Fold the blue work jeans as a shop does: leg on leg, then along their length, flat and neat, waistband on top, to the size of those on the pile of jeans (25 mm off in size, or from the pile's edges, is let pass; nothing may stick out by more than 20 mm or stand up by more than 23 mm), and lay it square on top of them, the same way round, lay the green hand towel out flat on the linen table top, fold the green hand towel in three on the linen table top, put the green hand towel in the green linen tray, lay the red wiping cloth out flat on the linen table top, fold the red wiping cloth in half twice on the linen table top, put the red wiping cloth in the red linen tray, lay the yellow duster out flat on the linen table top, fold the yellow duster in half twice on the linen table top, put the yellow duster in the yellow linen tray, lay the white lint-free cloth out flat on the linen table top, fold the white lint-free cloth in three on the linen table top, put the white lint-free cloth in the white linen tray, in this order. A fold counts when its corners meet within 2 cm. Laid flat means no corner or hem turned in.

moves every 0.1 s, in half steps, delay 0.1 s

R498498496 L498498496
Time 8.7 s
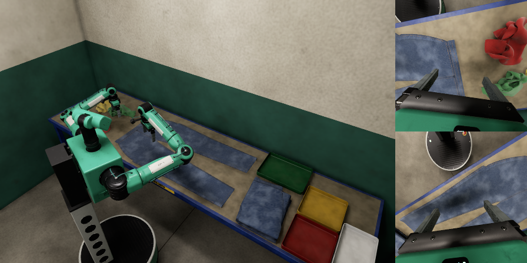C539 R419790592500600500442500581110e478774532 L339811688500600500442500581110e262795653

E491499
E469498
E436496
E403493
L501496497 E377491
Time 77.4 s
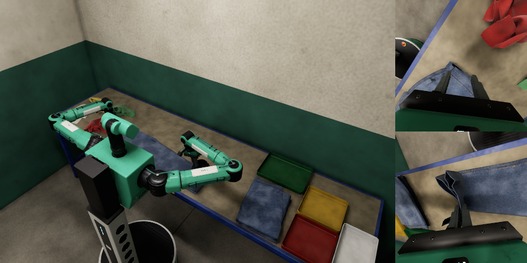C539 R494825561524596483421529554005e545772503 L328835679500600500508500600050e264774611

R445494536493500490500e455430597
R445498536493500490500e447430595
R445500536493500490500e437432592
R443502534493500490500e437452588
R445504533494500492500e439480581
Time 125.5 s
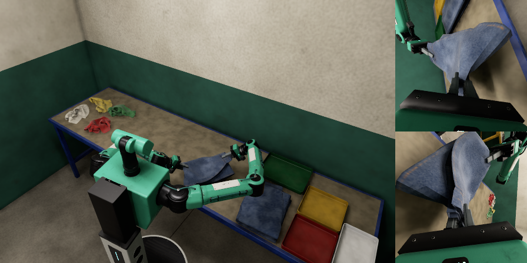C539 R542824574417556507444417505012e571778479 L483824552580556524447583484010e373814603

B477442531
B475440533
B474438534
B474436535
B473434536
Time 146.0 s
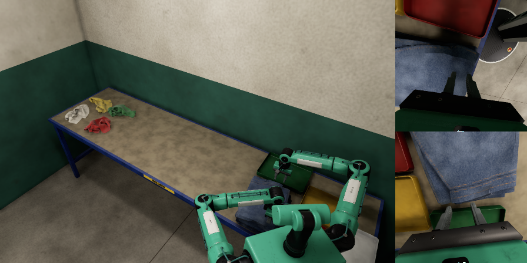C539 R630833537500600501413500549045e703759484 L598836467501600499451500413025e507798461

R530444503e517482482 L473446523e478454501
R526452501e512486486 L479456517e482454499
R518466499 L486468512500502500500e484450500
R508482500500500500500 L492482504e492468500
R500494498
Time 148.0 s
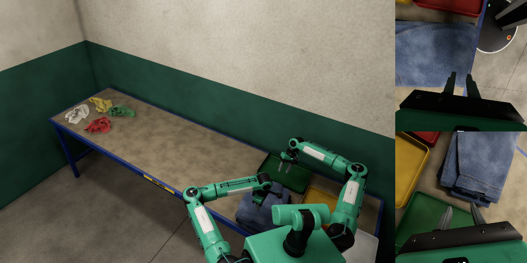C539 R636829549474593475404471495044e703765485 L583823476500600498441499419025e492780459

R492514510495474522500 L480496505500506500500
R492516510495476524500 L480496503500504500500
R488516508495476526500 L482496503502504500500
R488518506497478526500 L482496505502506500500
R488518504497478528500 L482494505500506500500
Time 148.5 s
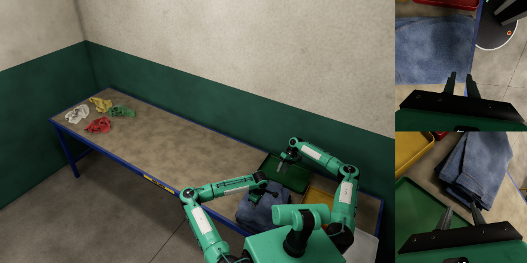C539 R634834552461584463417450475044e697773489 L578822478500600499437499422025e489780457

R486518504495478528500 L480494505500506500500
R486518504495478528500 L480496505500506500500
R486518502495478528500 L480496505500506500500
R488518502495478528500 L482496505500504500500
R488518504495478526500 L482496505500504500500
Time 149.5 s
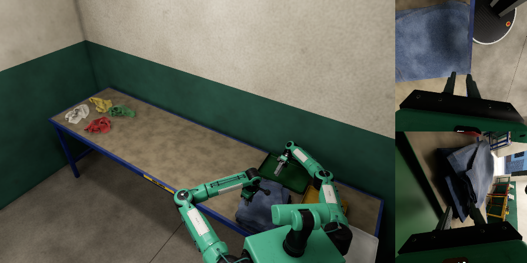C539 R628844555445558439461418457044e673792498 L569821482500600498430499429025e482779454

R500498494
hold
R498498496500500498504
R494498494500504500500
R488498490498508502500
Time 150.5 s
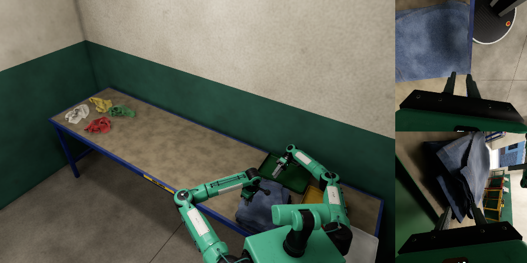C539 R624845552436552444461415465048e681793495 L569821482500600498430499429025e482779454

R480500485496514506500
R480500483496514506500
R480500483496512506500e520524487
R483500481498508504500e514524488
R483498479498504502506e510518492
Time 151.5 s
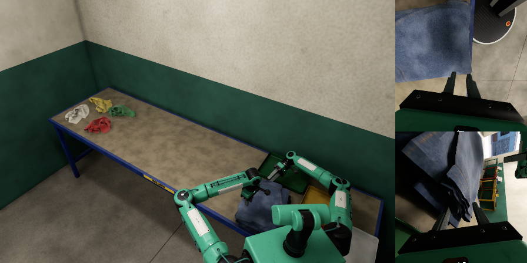C539 R616846545427547450462411473056e694798489 L569821482500600498430499429025e482780454

R485500480
R485500480
R485500478
R485500480
R488500484
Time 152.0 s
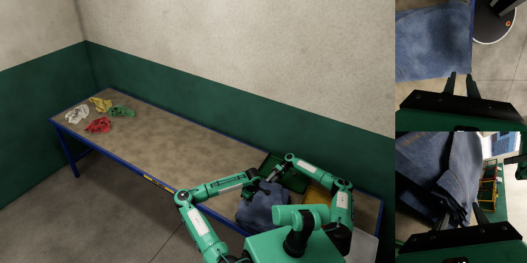C539 R612846539427546450462411474056e696798487 L569821482500600498430499429025e482780454

R492500490
hold
hold
R496502496500500500494
R496504498502500498488
R498504498
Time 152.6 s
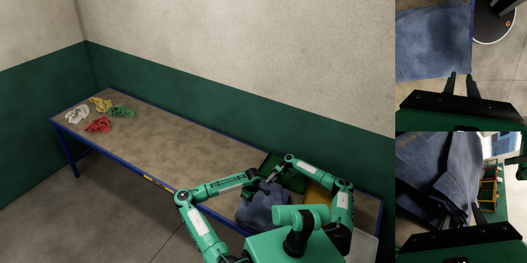C539 R611847538427547450461412474044e697799487 L569821482500600498430499429025e482780454

R500498500502500498493
R502500500502502496500
R500500500502500496494
R502502498502500496500
R502502498502500496493
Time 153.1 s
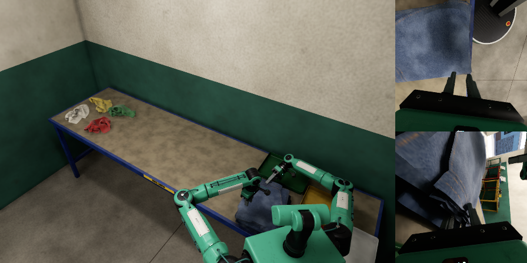C539 R611847538429550451459413472031e697798487 L569821482500600498430499429025e482780454

R502502500504500496500
R502502500504500496493
hold
R504502500502500496492
R504504500502500496500
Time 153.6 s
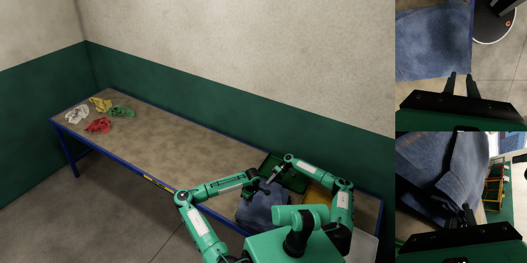C539 R612848539430553452456415470015e697798487 L569821482500600498430499429025e482780454

R502504500502500496500
hold
hold
R502500498502500498490
hold
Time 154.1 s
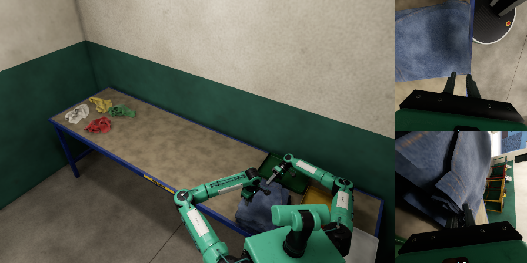C539 R612849539431555453455416469013e697797487 L569821482500600498430499429025e482780454

R500500498500500500494
R500502498500500500494
R500502498500500500494
hold
R500500498502500498500
hold
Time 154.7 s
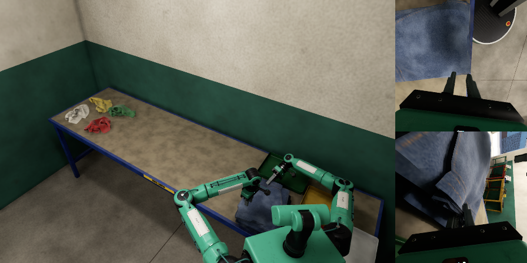C539 R612849539431554453455416470013e697797487 L569821482500600498430499429025e482780454

hold
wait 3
R502500500
R504498502
R506498504
R508496506
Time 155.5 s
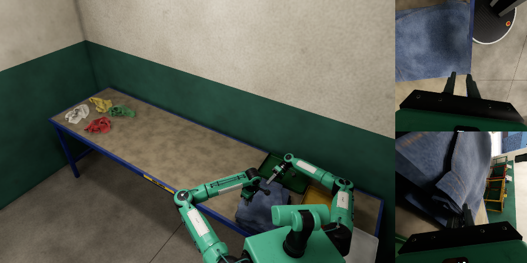C539 R613849540431555453455416469013e697797487 L569821482500600498430499429025e482780454

R508496508
R508496508
R508494508
R508494508
R506494508
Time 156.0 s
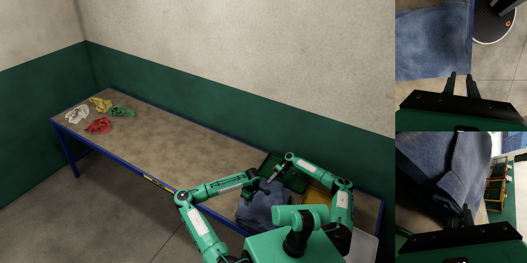C539 R614848542431555453455416469013e696797487 L569821482500600498430499429025e482780454

R506492508e490492508
R506492506
R506494506
hold
hold
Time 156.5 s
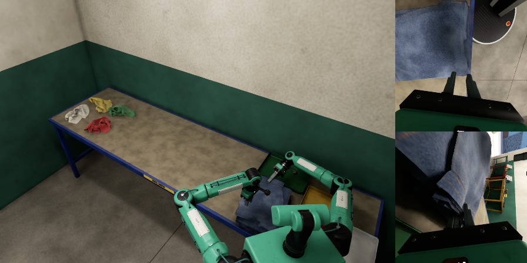C539 R615847543431555453455417469012e695796488 L569821482500600498430499429025e482780454

R502496500
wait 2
R500498498502500496500
R498498496504500494514
R498494496
R498490498502500498514
R498488496
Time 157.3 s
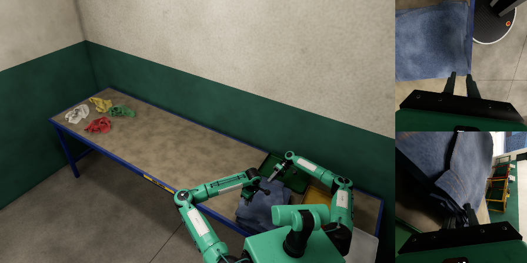C539 R615847543433558454452418468027e696795488 L569821482500600498430499429025e482780454

R496488496500500500514
R496488496
R498488498
R506490504
R512494512
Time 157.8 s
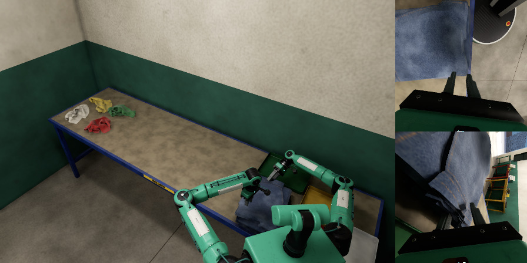C539 R615845543433558454452418468044e696794488 L569821482500600498430499429025e482780454

R516496516
R516496516500500500504
R516496514
R516496514
R516496514
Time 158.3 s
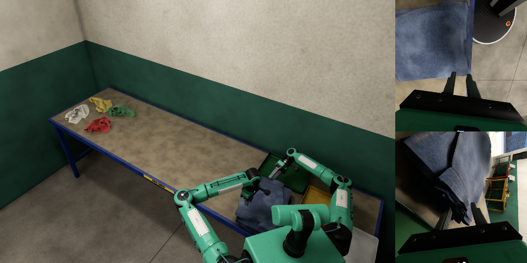C539 R619844548433557454452418468048e694794489 L569821482500600498430499429025e482780454

R516496516
R516496516
R516494514502500498503
R514484508506500492500
R514472504510500486495e506468502
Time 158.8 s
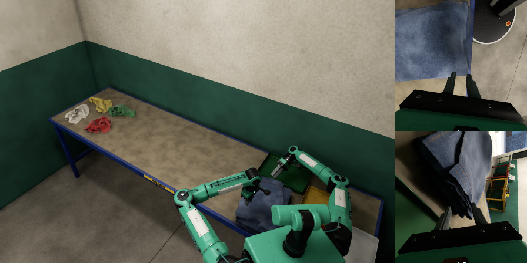C539 R624844553433558454452419467051e691794491 L569821482500600498430499429025e482780454

R516466502512500484500
R516466500513500482500
R516468500511500482500
R516468500510500484500
R510480500506500490500
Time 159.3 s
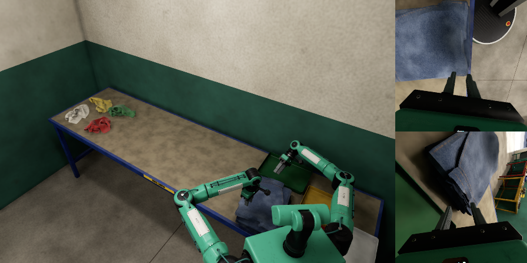C539 R628836554442571460441430460046e696786490 L569821482500600498430499429025e482780454

hold
hold
R496488486504502494500
R493478472508504486500
R493466462513506478500
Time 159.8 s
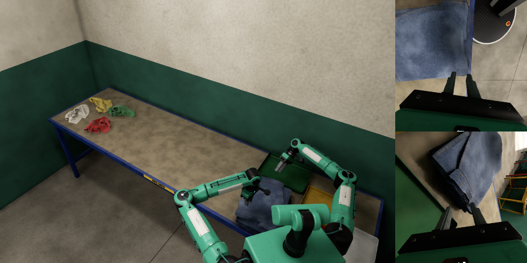C539 R629834554446576463437435458046e698783489 L569821483500600498430499429025e482780454

R491460458515506474500
R491460458515506474500
R491460458515508474500e520460485
R493460456515508472500e514458488
R493456456517506472500
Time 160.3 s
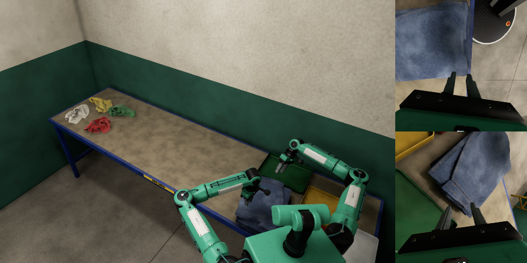C539 R628825544461589476424454455046e707773483 L569821482500600498430499429025e482780454

R493458456515506474500
R493460458515506474500
R495466464511506478500
R495476474508504484500
R496488486
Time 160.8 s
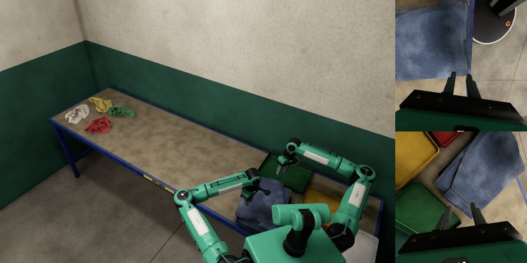C539 R626814533485599493412483456046e709764481 L569821482500600498430499429025e482779454

hold
hold
R498502498500506498500 L502500496500508498505
R496508500500514496500 L504504494502518498504
R494512504500520496500 L506508492502528500500
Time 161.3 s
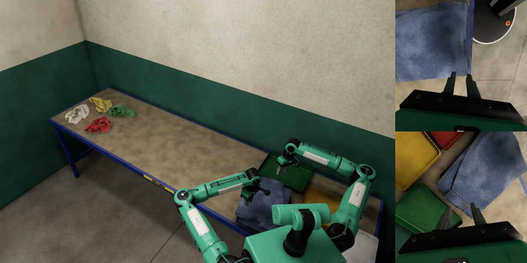C539 R626813531488599495410487458046e709763481 L570821482500600498428499430026e482780454

R492516506500524496500 L510510492500534500500
R492518506500528496500e488496508 L510510492500536500500
R492518506502528496500 L510510492500536500504
R492516506502526496500 L510508490500536500500
R492516506500526496500 L510508492500538500505
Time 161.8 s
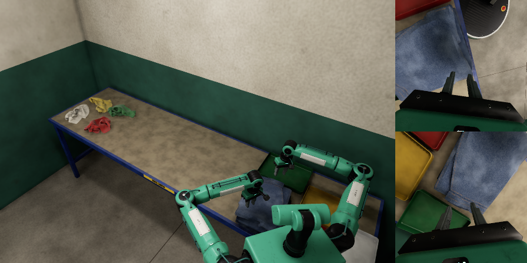C539 R624818533491600497403491479046e706763482 L572824481500600499411500455030e484782455

R494518506500526496500 L510510492500536498500
R494518506500526496500 L510510492500536498503
R492516506500528494500 L510508492500536500500
R492516506502528494503 L510508492502536500500
R494516506502526496500 L510510492502536500500
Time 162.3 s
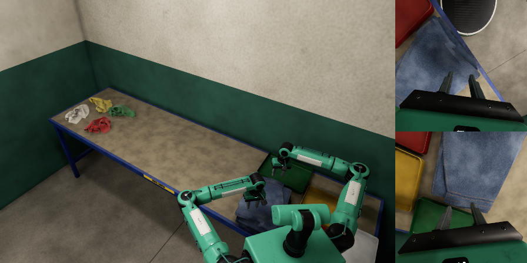C539 R622823536495600499400495504046e703764485 L575827479500600498401500488038e486783456

R494516504500526496496 L508510492500536500504e504502502
R494518504500526496500 L508512492500536498500e506502502
R494520504500526496500e484500510 L506512494500534498500
R494526504500526496500 L508520492500534500500
R496534504502524496500 L510530492500534500500
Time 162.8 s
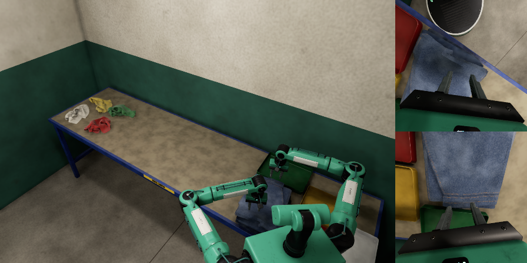C539 R621829537499600500404499529045e700765487 L578830478501600499402501522042e488784457

R498552500502522498500 L508550492500530500500
R500564498500520500500 L506566492500526500504
R502558496500514500500 L504560492500520500500
R500542498500510500500 L502544494502514498500
R498520498 L500520496502508498500
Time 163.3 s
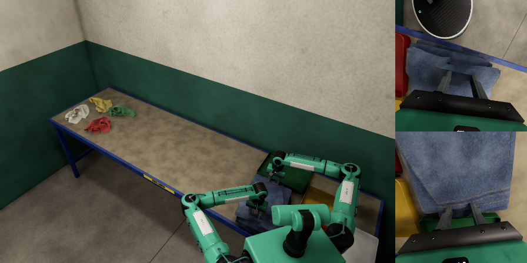C539 R621843538501600500412501547045e698770489 L580844477500600498412501547046e490792457

R498504496 L500506498500502500497
L500498498500500500500
hold
hold
hold
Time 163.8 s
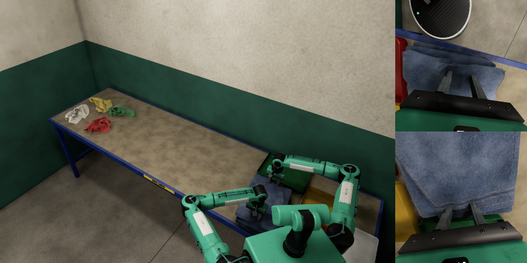C539 R621846538501600500413500549045e698771489 L581847476500600499413501550043e490793456

R500502498 L498502498
R500508498 L498508498
R498510498 L500512498
R498508498 L500510498
R498508498 L498508498
R498510498 L498508498
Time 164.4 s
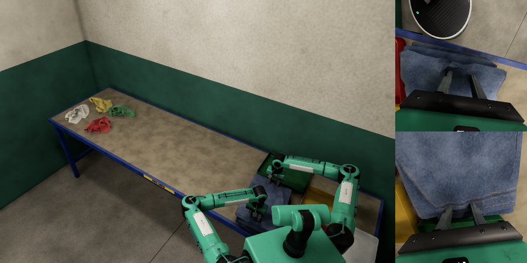C539 R621847538501600500413500549045e697772489 L581848476500600499413501550043e490794456

R498510498 L498510498
R498510496 L498510498
R498510496 L498508498
R500512498 L498510498
R500512498 L498512498
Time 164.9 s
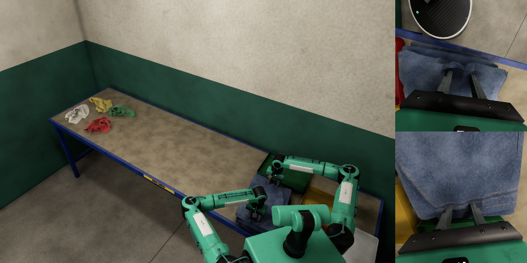C539 R621848538501600500413500549044e697773489 L581850476501600499413501550043e490795456

R498512498
R498514498 L496510498
L496512498
hold
hold
R500504496 L496502498
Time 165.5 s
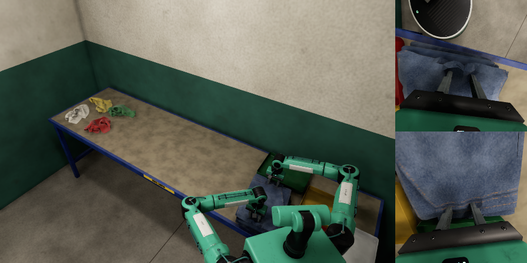C539 R621848538501600500413500549044e697773489 L581850476501600499413501550043e490796456

R500494496 L498490498
R500482496 L498476498500498504500
R502472494500502502500 L498464496
R506466490 L504458494
R510468488 L512462490
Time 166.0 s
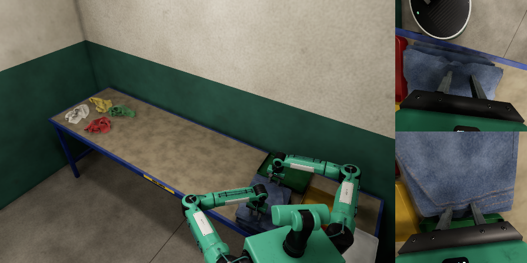C539 R622844538500600500413500549045e698772488 L581845477500600499413500549043e490793456

R516478486 L522478485
R522492485 L529494483
R520512487 L526512485502500500500
R514526490 L516526488
R506526494e500504500 L506528494500500500500
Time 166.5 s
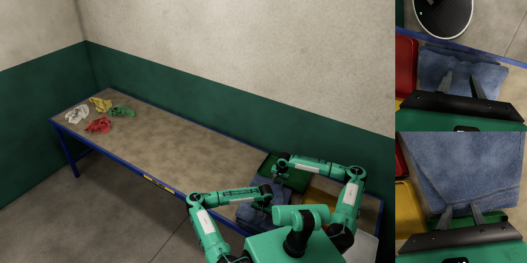C539 R627843535500600500413500549045e704771485 L587843473499600500413499549043e495792459

R500520496 L500522498
R498510496500500500497 L498512498
R500502496500500500490
R500500498500500500505
R500500498500500500509
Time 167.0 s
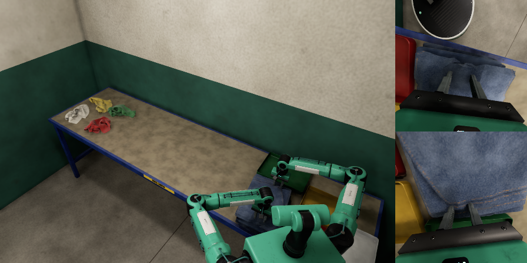C539 R627846534499600500413500549036e704772485 L587847473499600499413500549043e496795459

R498500498
hold
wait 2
R498502498 L500502498
R498506498 L500508498
R500510498 L498512496
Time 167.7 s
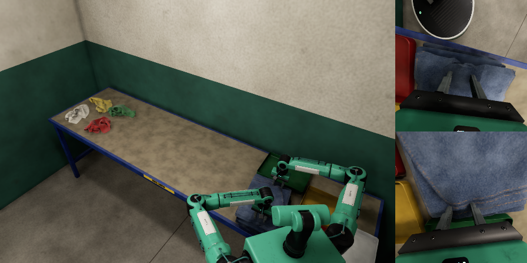C539 R627846534499600500413499549044e704772485 L588847473499600499413500549043e496795459

R500510498 L498512496
R498508498 L498510498
R498510498 L498510498
R500510498 L498510498
R500510498 L498510498
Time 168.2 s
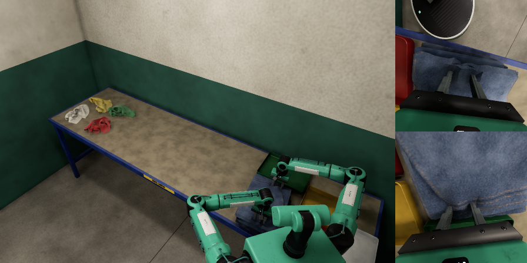C539 R627848534499600500413499549044e704773485 L588849473499600500413500549043e496796458

R500510498 L498510498
R500512498 L498510498
R500512498 L498512498
R500512498
L496512498
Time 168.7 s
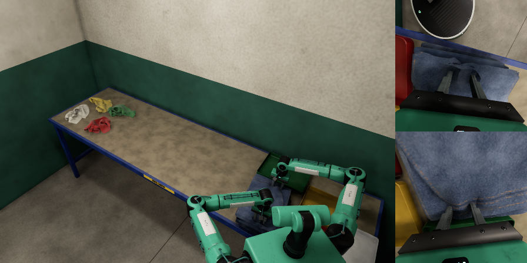C539 R627849535499600500413499549044e704773485 L588850473499600500413500549043e496797458

R500514496
L498512498
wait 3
R500496498 L498494498
R500476498 L498472498
R500454498498498496500 L496450500
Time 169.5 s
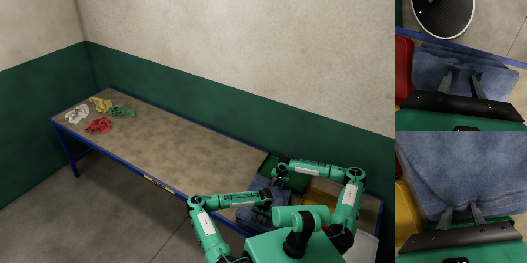C539 R627848535499600500413499550044e704773485 L588849473499600499413500549043e496796458

R498438494500496496500e494470502 L496434502
R498438486500486498500 L494438508502496500500
R501448480500474498500 L492452516502492500500
R503458478500468500500 L491464524500490500500
R501462476500466500500 L489468528500490500500
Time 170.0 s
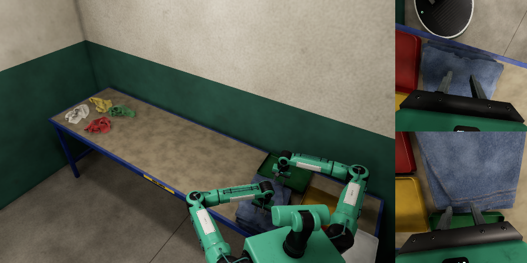C539 R627836533501600500410501543044e705768484 L587837475499600500412499547043e496789459

R501462472500466500500 L487468528500490500500
R501460472498466500500 L487466526500490500500
R501458472498466500500 L487468528500490500500
R501462472500466498500 L487470528500492500500e496478500
R501462472500466498500 L487468528500492500500
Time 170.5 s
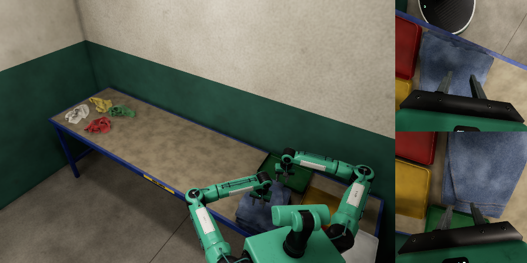C539 R628825526500600499400501509044e709765481 L584827483499600499407500538043e495784460

R501462472500466500500 L487468526502490500500
R501462472498466500500 L487470526502490500500
R501462472498466500500 L487468528500490500500
R501462472500466500500 L487468526500490500500
R503462472500466500500e506484490 L487468526500490500500
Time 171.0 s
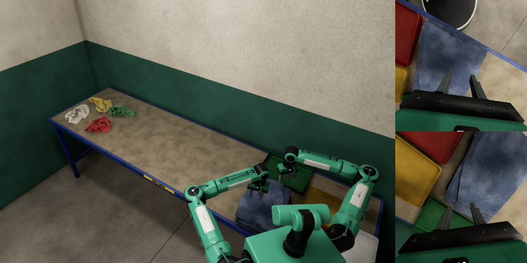C539 R628815519501600500403501477044e711762478 L580819492499600499405500530043e495779460

R501468476500474500500 L491474520500492500500
R500476484500482500500 L494482514
R498488490500490500500 L496490508502498500500
hold
hold
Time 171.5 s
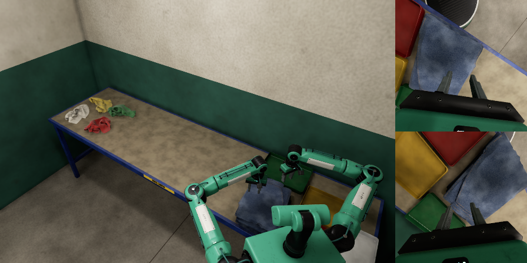C539 R629808515501600500410501456044e713759476 L578813497499600499403499524043e495776460

L498498496
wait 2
B500501500
B502504498
B505510496
B508516495
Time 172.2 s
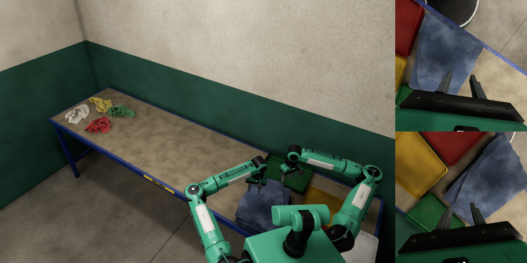C539 R629808514501600500410501456044e712759476 L578813497499600500403499524043e495776460

B510521493
B512525491
B515530489
B517535488
B520540486
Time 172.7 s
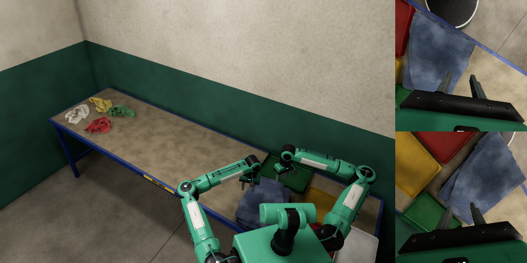C539 R621808515501600500409501459044e702759475 L570813499499600500404499526043e484776465

B522544485
B524547483
B525550482
B527555481
B528557480
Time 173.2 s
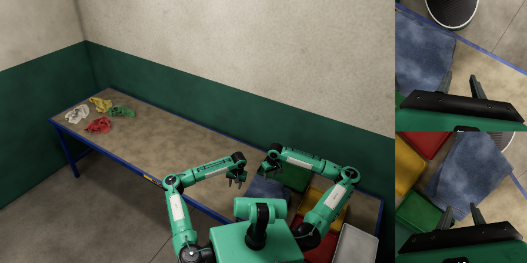C539 R602808519501600500406501465044e682759473 L550813506499600500405499533043e464776477

B530559479
B532562478
B533564477
B533565477
B533566477
